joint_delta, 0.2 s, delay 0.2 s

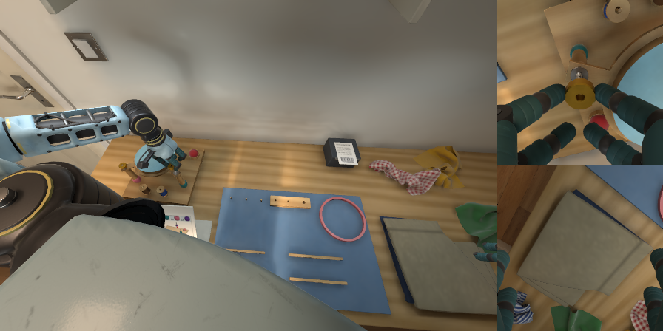R joints 86 94 -89 113 89 -87 -41, 378 -440 282, 0 0 -100, 50 87 0, 112, tips 19 -66 131, 19 66 131, -19 66 131, -19 -66 131. L joints 91 107 -116 125 72 -65 -64, 308 436 175, 9 1 -100, -9 100 0, 21, tips 19 18 131, 19 -19 131, -19 -11 129, -19 11 129. Torso joints 812. Base. Head 29 57. Camera 113 33 719, 47 26 -84, 48 -88 0

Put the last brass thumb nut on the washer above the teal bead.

R500500500500500500500500i500500500r500500500 L496491493496495510508485t500496499i500506498m500499500r500500500 B500500500 E500499
